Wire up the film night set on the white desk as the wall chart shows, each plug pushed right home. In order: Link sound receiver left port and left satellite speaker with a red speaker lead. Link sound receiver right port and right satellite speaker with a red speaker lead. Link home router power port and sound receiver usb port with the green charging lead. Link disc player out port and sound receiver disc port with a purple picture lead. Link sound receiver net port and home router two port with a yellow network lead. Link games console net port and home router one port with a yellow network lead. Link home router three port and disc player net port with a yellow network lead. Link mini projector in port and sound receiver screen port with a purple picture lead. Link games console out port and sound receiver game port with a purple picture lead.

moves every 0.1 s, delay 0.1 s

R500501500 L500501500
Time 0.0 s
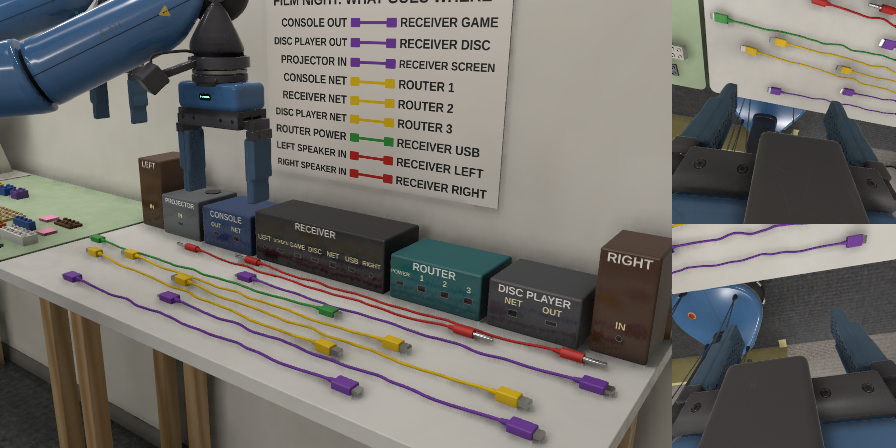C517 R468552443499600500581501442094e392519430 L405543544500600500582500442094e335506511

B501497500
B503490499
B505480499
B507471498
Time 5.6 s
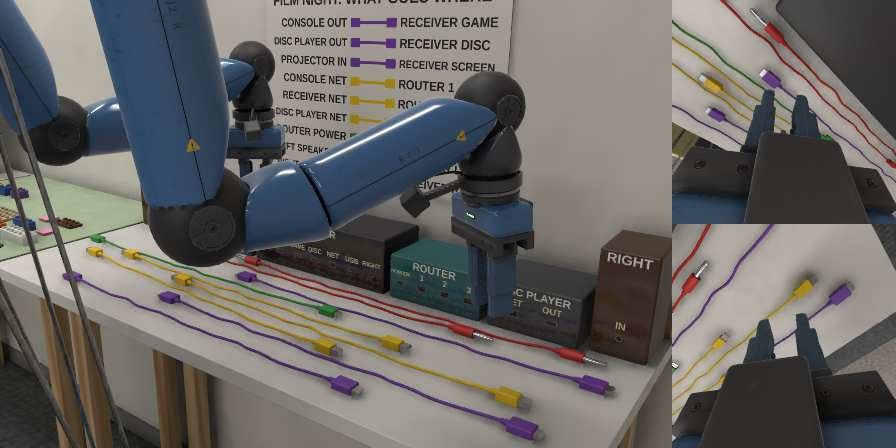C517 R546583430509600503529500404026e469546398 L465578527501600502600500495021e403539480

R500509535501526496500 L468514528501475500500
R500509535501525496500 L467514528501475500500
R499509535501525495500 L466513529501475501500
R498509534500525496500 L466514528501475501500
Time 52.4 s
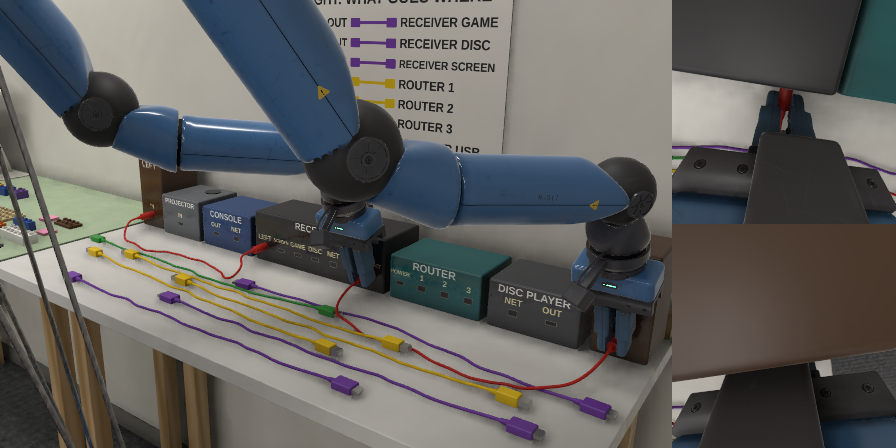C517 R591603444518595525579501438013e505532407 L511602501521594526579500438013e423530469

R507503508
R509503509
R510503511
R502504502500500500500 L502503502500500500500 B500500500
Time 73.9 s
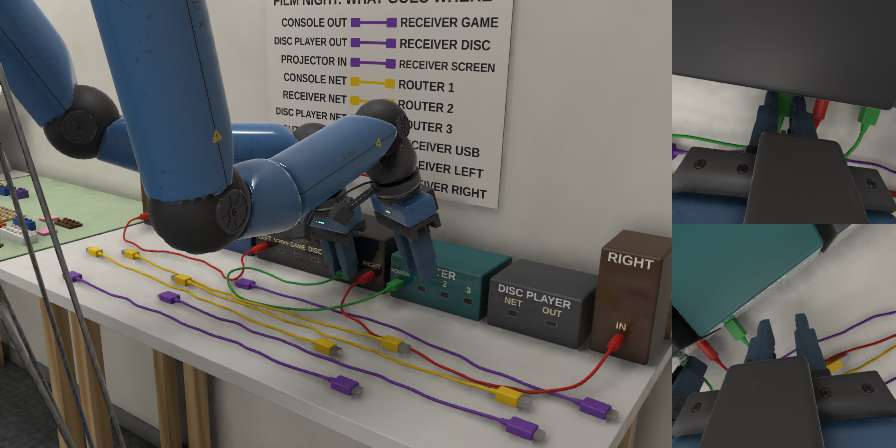C517 R533591478529594517546502411025e467545405 L504602507521594527579500439016e416535471

hold
L503501504500499500500
L503502505
L504502505500500500500
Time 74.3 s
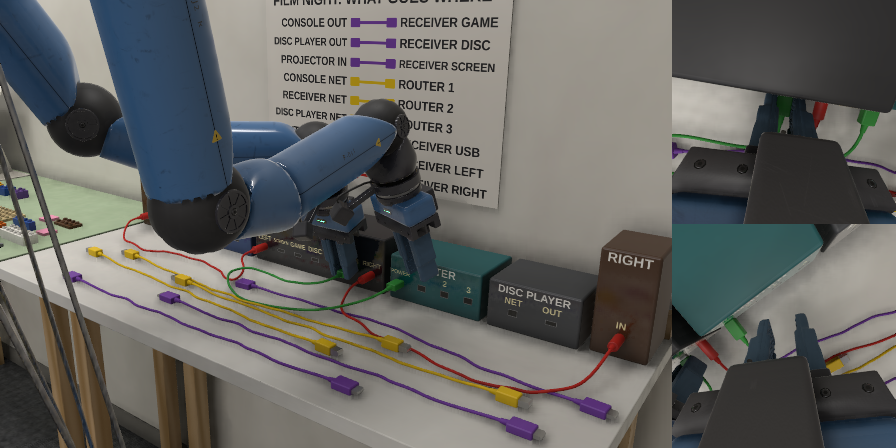C517 R533591478529594517546502411025e467545405 L504602508519595526580500439016e417534471

hold
L504502505500500500500
hold
L503502505500500500500
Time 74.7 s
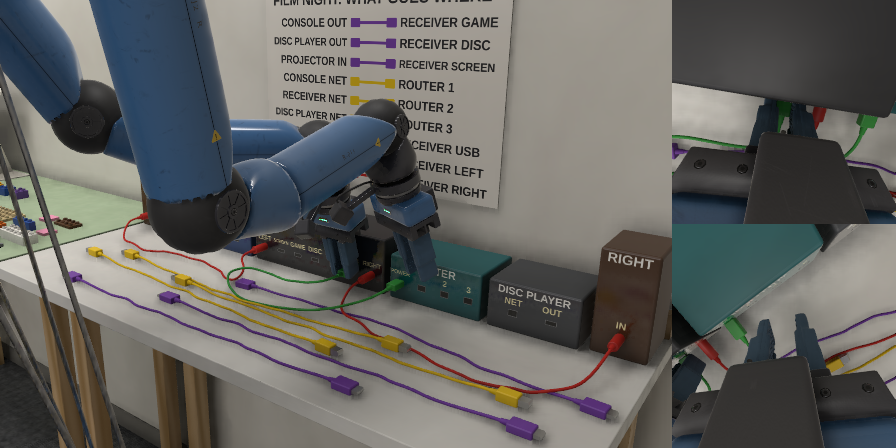C517 R533591478529594517546502411025e467545405 L504602508518595524579500439016e418533472

hold
L503502504500499500500
L503502505
L503502505500500500500
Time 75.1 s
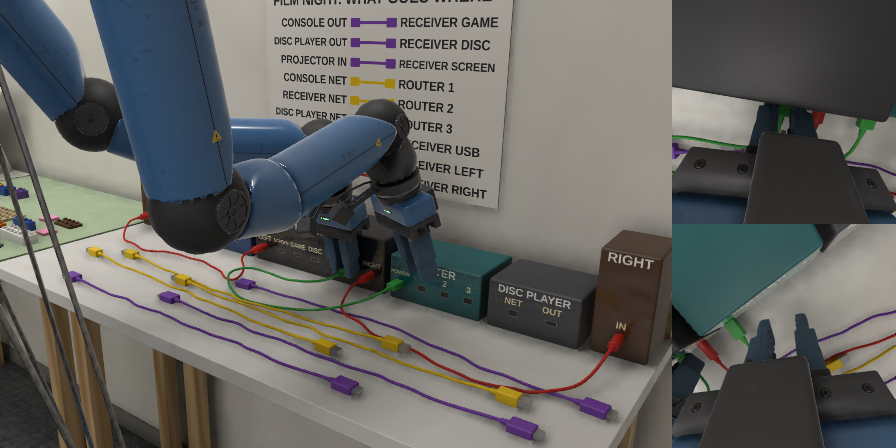C517 R533591478529594517546502411025e467545405 L505601508517596524580501440016e419532472

hold
L504502506500500499500
R501502501 L501502501500500500500
hold
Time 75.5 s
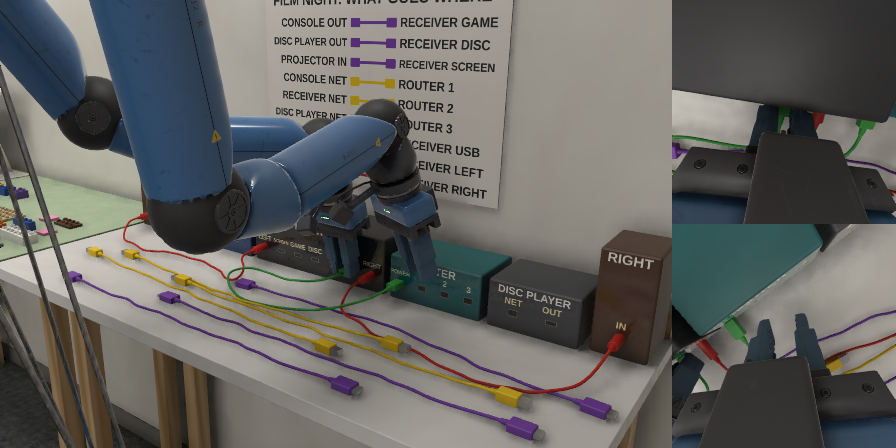C517 R533591478529594517546502411025e467545405 L505601508517596522579500439016e420532473

hold
hold
hold
hold
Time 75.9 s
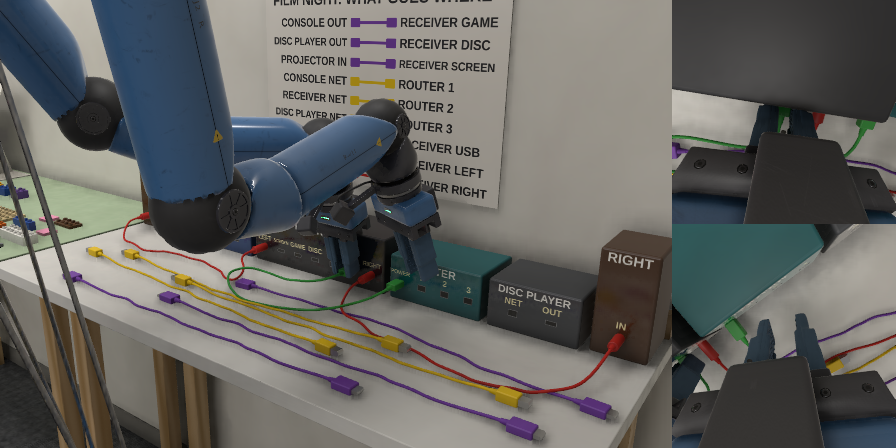C517 R533591478529594517546502411025e467545405 L505601508516596523579501439016e420532473

L501502501500500500514
L501502501500500500509
hold
hold
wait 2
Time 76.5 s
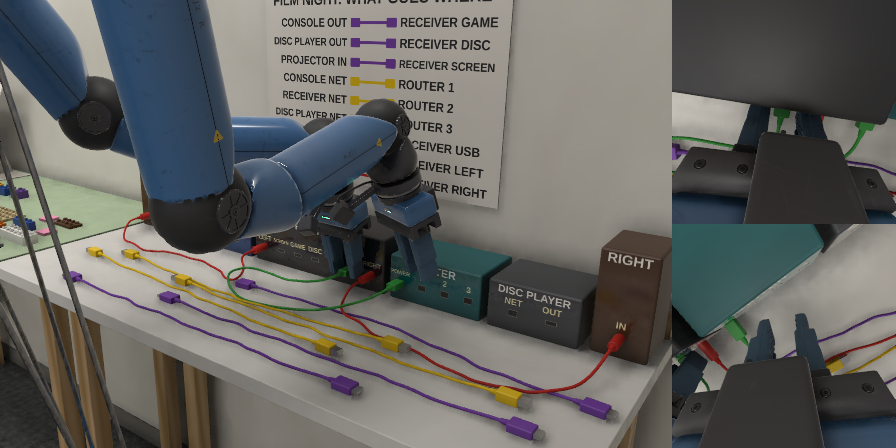C517 R533591478529594517546502411025e467545405 L505601509516596523579501439025e420532473

R500501499500501500507 L499500499500499500500
R505497492500505500500 L496489497500495500500
R511494484500509500500 L493478495500490500507
R517496474500514500500 L487475497501483499500
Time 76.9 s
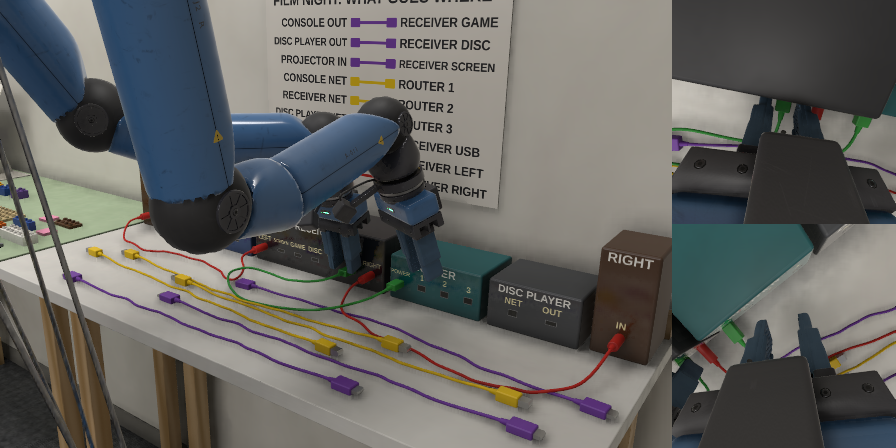C517 R535589476530594515542502409032e467545405 L504598508515596524582501443025e419533472

R522499468500517500500 L481478500501477499500
R525501465500519500500 L477486502501475500500
R525502463499520500500 L475495503501474500500
R524503463499520500500 L474500504501474500500
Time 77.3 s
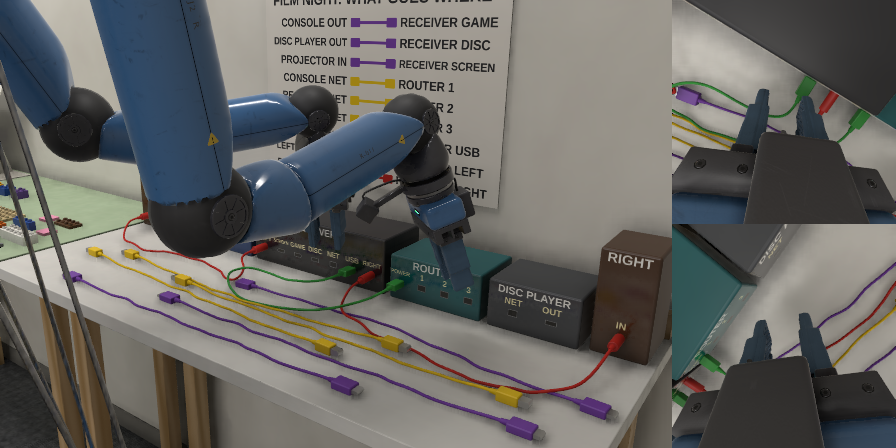C517 R545588462533594507516502401032e468545403 L495589508508595529597500474032e415535470

R524502464499520499500 L473501504501474500500
R525502464499520499500 L472501503501474500500
R526501464500520500500 L472501502501474501500
R525500463500520500500 L473502501501474501500
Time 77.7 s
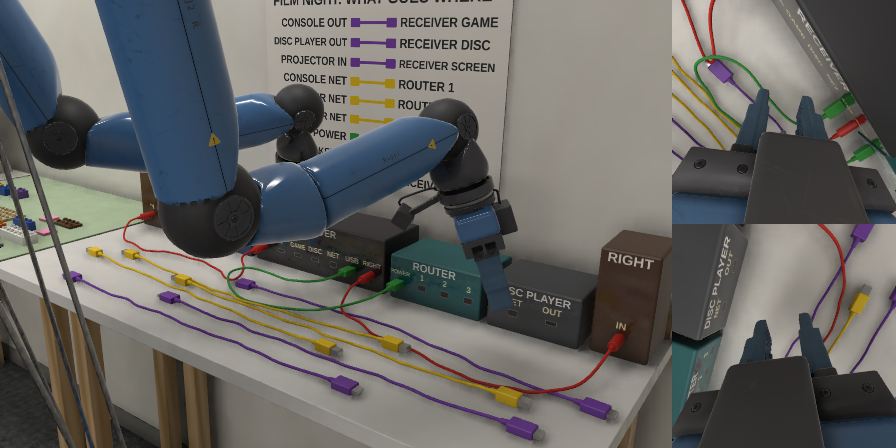C517 R556589445533594496486501401032e471545402 L483588509496595531599500514032e410538469

R524501462499520500500 L474503502501474501500
R523502463499520500500 L474505502501475501500
R524503464500520500500 L474505502501475500500
R522507466499519500500 L474509501501475501500
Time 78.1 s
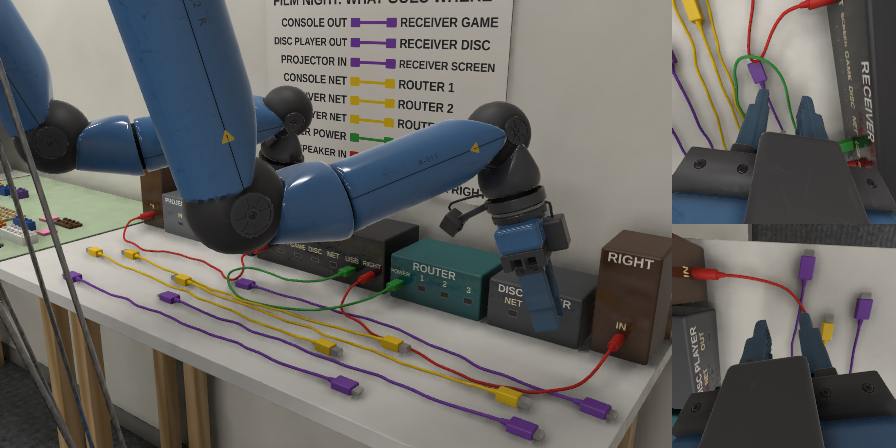C517 R566589429530594486456501410032e476544402 L472589510483595528586500551032e406539469

R520511470499517499500 L476513501501476501500
R515515478500513499500 L482515501501480501500
R509516486500509500500 L487515501500485501500
R504510494499505500500 L493510500500492500500
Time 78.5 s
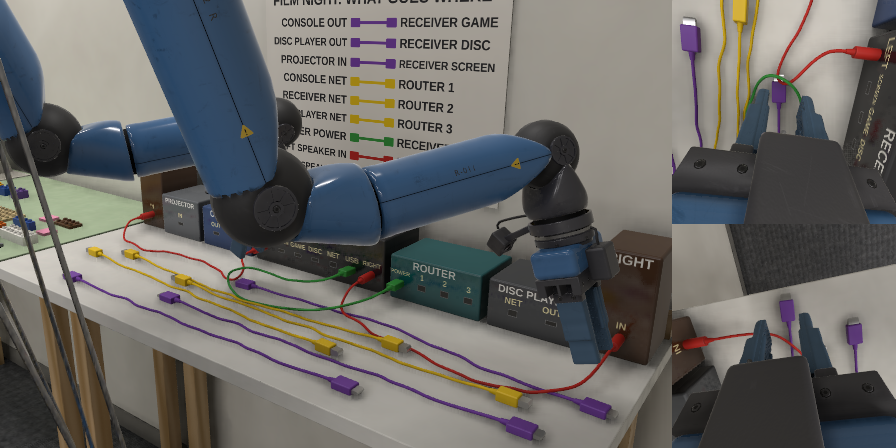C517 R574593417526594480436501423032e483542402 L462594510474594522564500577032e403540470

R502504498
hold
hold
hold
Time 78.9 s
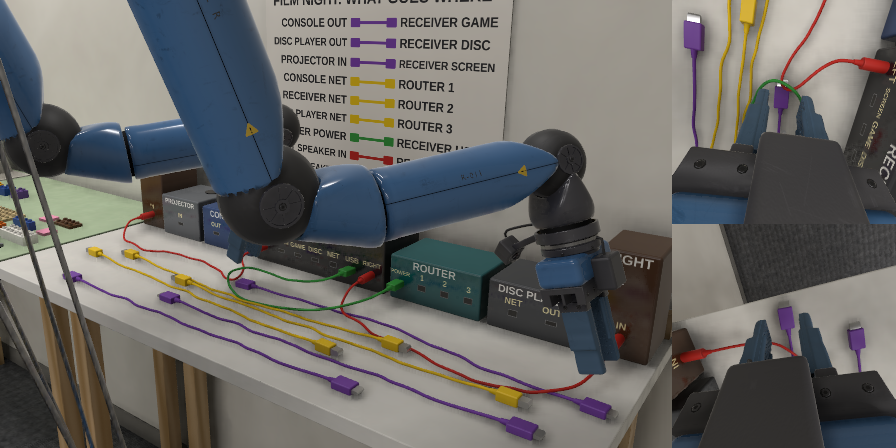C517 R575595416526594478434500425032e484542402 L461595510473594521561500579032e403541470

hold
R499513501 L508504494500496500496
R499523501501500500500 L515508488500493500500
R499526500 L514511489500494500500
R500524500 L508514493500496500500
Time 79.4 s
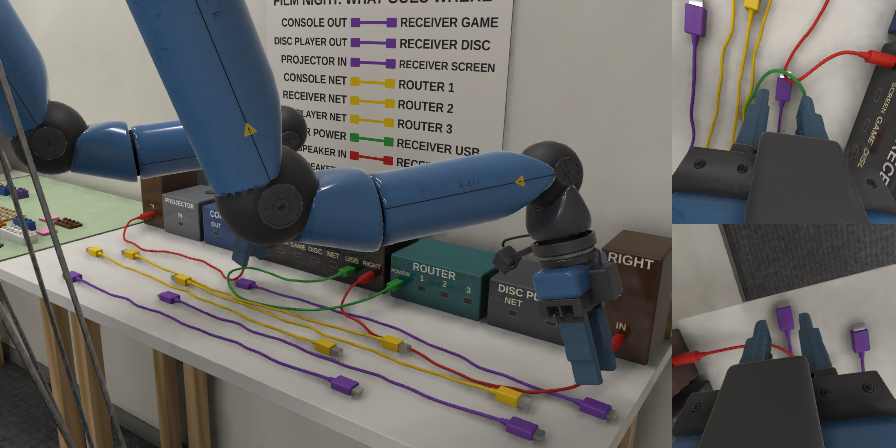C517 R574599416526594478434501425032e484542402 L465597508472594520556500583028e406539470

R499520500 L503516498500498500500
R499515501 L500517501
R499509500 L498516502
R500504500 L497516503500500500504
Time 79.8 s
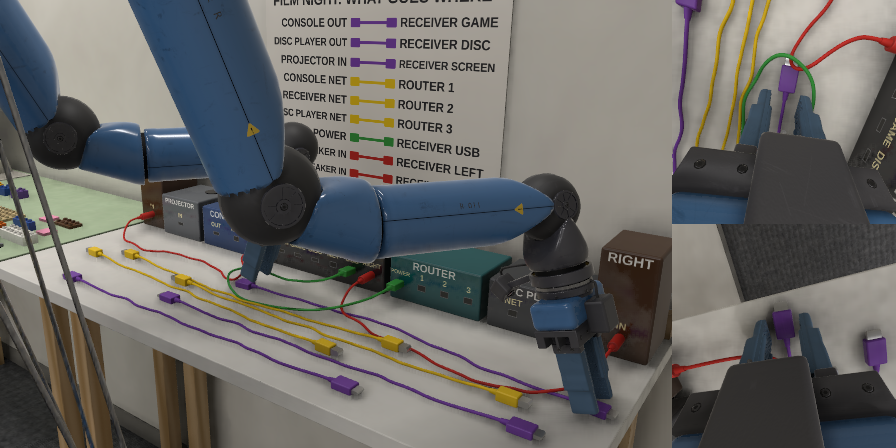C517 R574608416526594479434501425032e485542402 L467603506471594519553500585028e409538471

L495514505
L493509506
L491505506
L491503506
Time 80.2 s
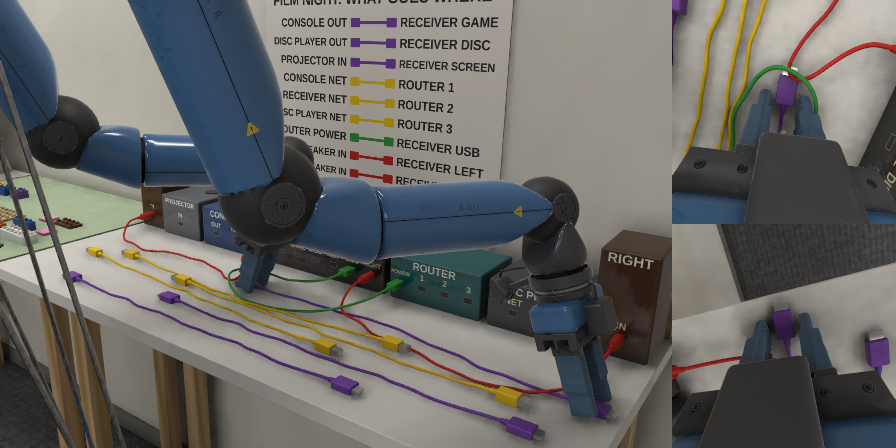C517 R574608416526594479434501425032e485542402 L464608508470594518553500585028e408538471

hold
hold
hold
R500503500500500500468 L500502500500500500490
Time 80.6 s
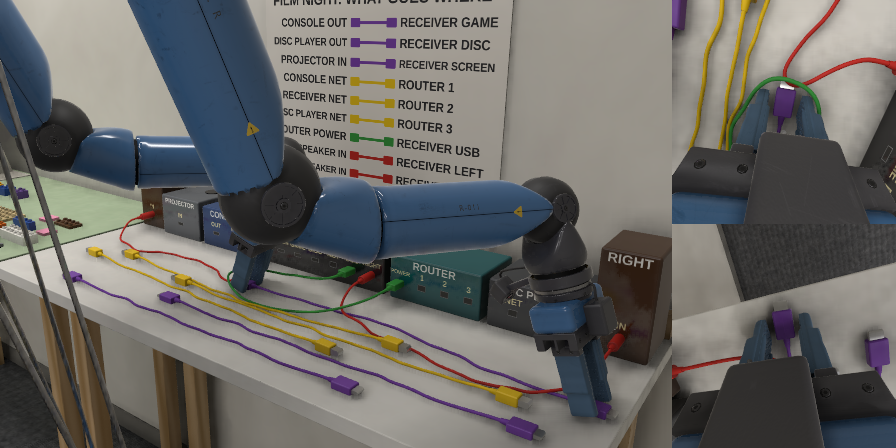C517 R574608416526594479434501425032e485542402 L462608510471594519553500585032e406539471

L500502501500500500490
L500502501500500500490
L500502500500500500476
hold
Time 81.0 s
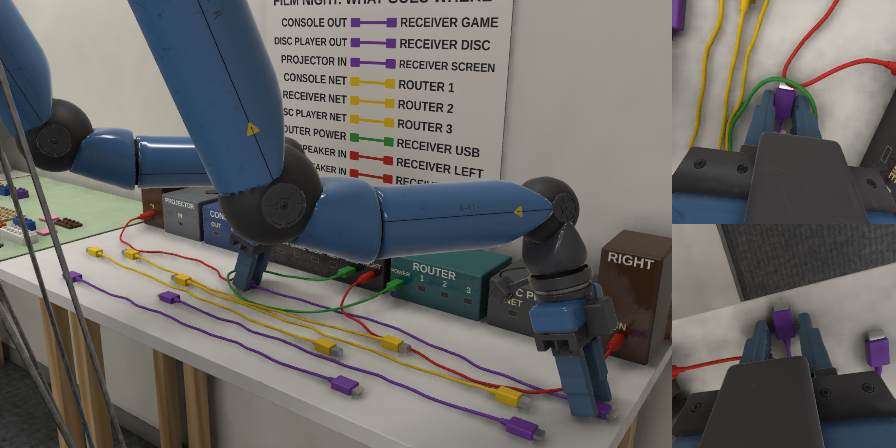C517 R574608416526594479434501425031e485542403 L462608510471594519553500585022e406539471

R500503500 L500502500
hold
hold
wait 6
R500492500 L509496494
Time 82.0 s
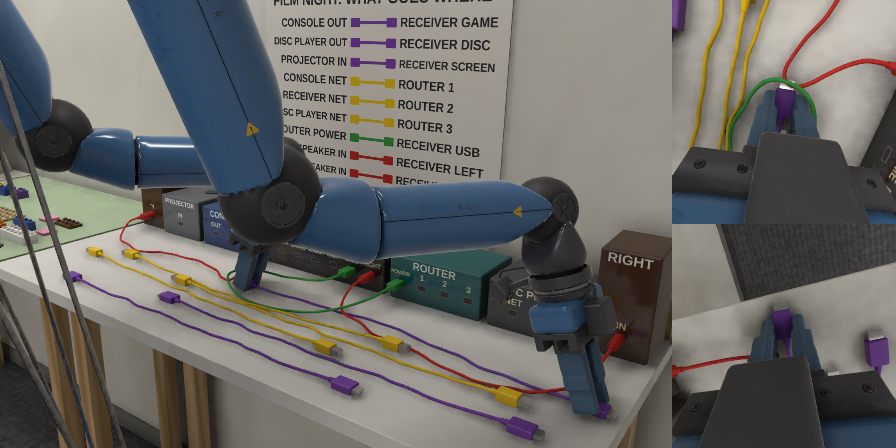C517 R574608416526594479434501425019e485542402 L462608510471594519553500585019e406539471

R500480499 L517487489
R500470499 L517473488
R499466499 L511464489
R499469499 L506465494
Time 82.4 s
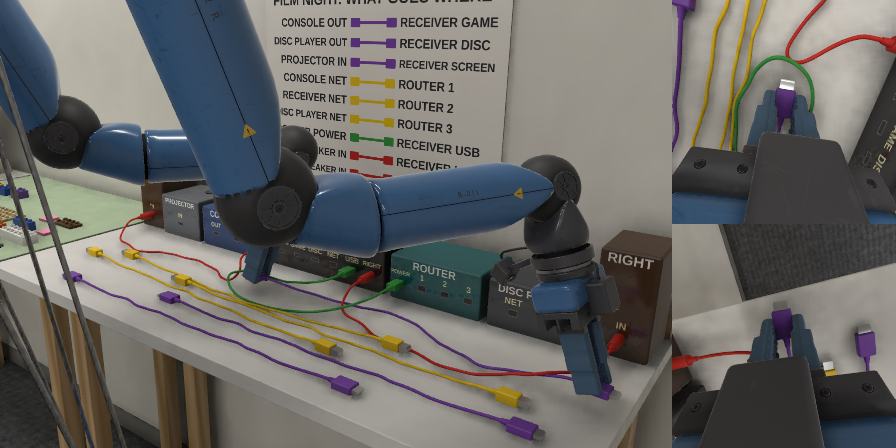C517 R574600416526594479434501425019e484542402 L467601506471594519553500585019e409538471

R500477500 L501473499
R501488501 L499486500
L500497500
hold
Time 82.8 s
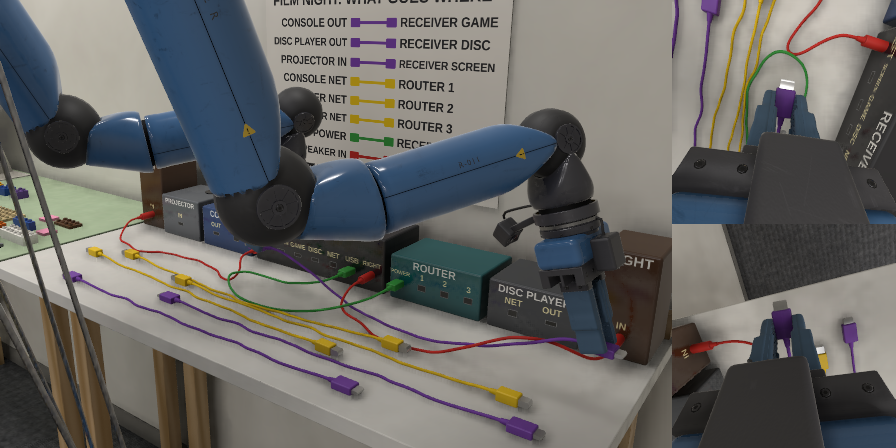C517 R574589416526594479434501425019e484542402 L469589504471594518553500585019e410538470

hold
hold
hold
R499501504500494500500 L501501502500506500500
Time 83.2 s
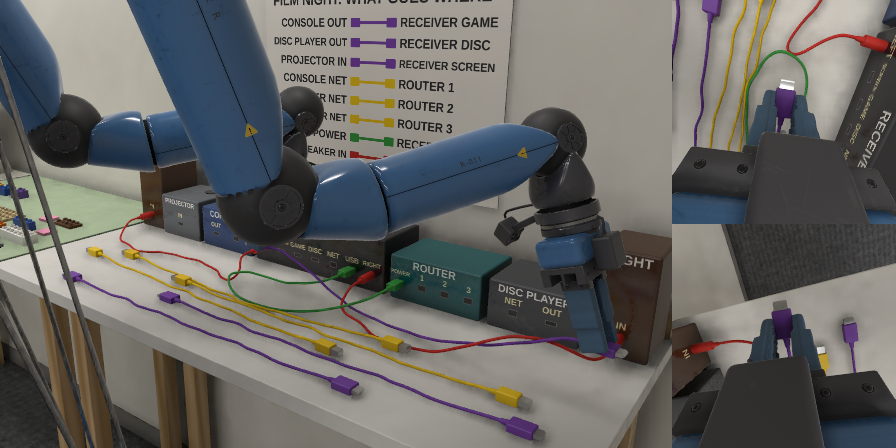C517 R574589416526594479434501425019e484542402 L469589504471594519553500585019e410538470

R498501509500487500500 L504501504500513500500
R497501513500481500500 L506501505500519500500
R496501516500478500500 L506501505500523500500
R496501517500476500500 L507501505500524500500
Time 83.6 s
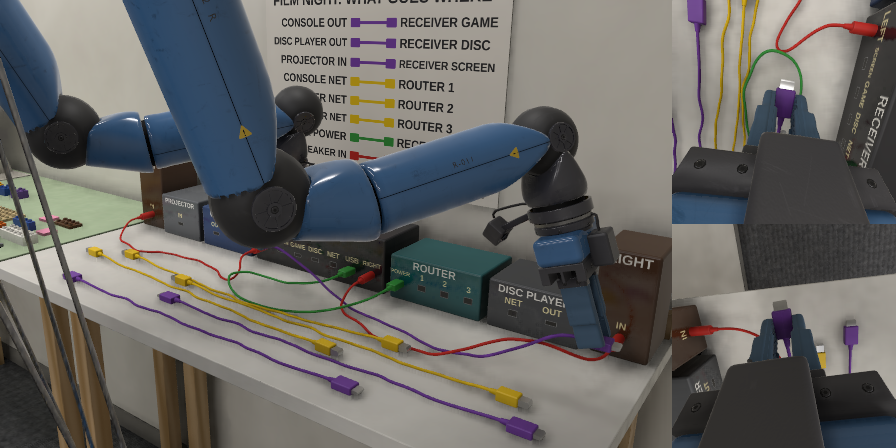C517 R574589420529594483448501414019e482543402 L471588506474594523567500574019e409538470

R496501517500475500500 L507501505500525500500
R496501518500475500500 L508501505500525500500
R495501518500475500500 L508501506500525499500
R496501518501475500500 L508501506500525499500
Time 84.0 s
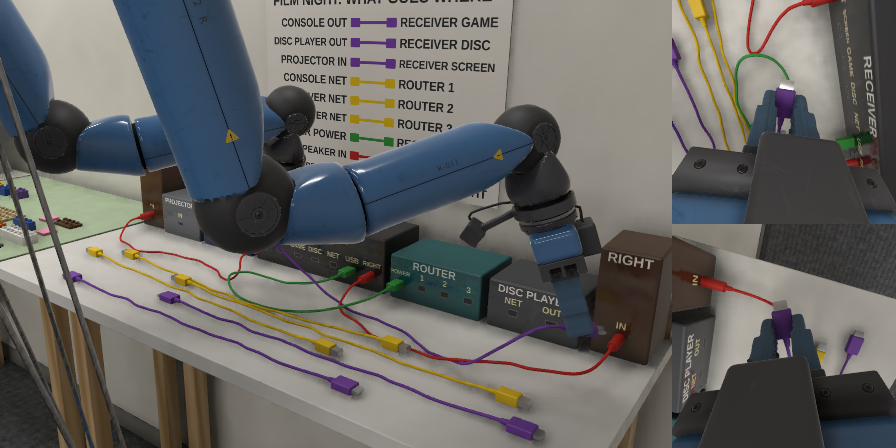C517 R572588428533594495484500401019e479544401 L474588508485594531590500543019e407539469

R497501518501475500500 L507503505500525500500
R496502518500475500500 L508505505501525500500
R495505518500476500500 L508507505500525500500
R495508517500476500500 L508509504500525500500
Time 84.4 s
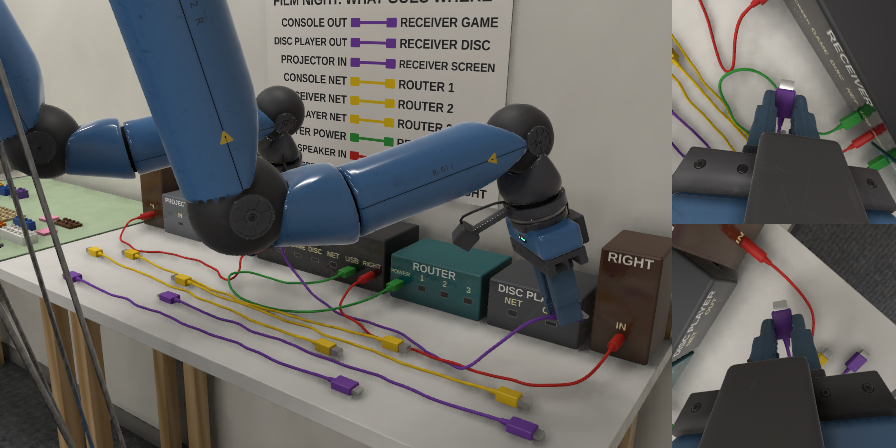C517 R571588436533594508522501402019e477544401 L477589511498594535600500506019e403541468

R495511517500475500500 L508512504500525500500
R495515517500475500500 L508515504500525500500
R495518516500476500500 L507516503500525499500
R497518515501479500500 L507516503500522499500
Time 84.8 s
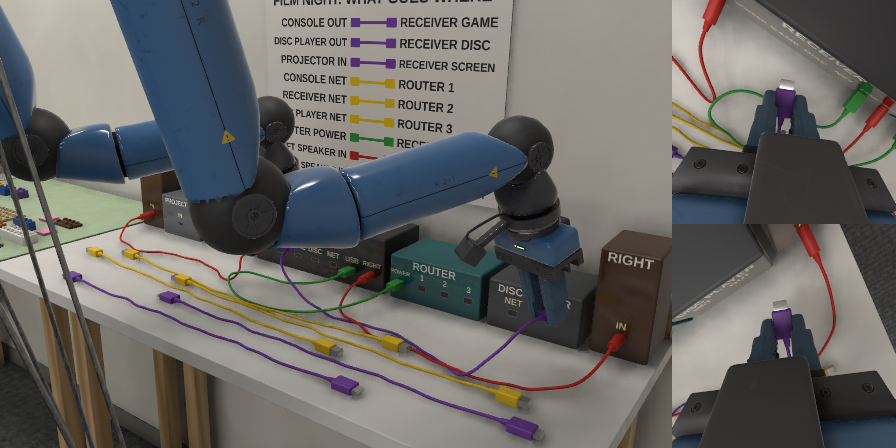C517 R568592444527594519557500418019e478544401 L481593513511594533595500468019e400542468

R500518514501482500500 L507516505500518500500
R503517514500487500500 L508516508500513500500
R504516513500491500500 L508514509500509500500
R503510507500495500500 L505509506500505500500
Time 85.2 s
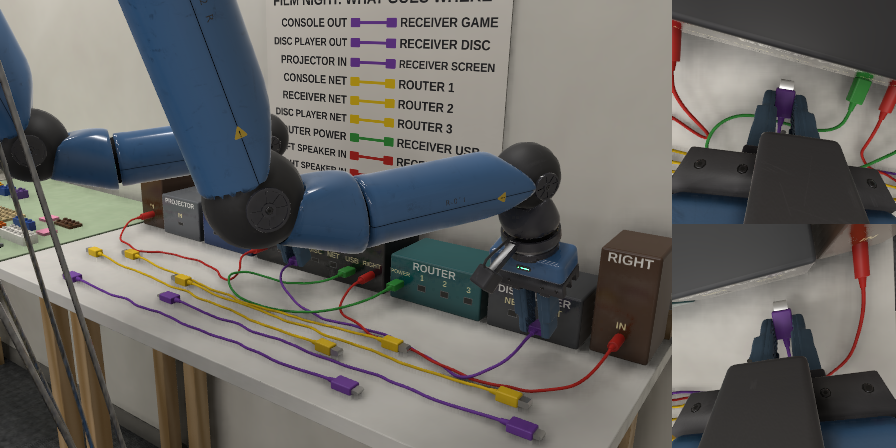C517 R568600450521594526577501436019e482543403 L484600515520594528582500443019e399542469

hold
hold
hold
R500501500
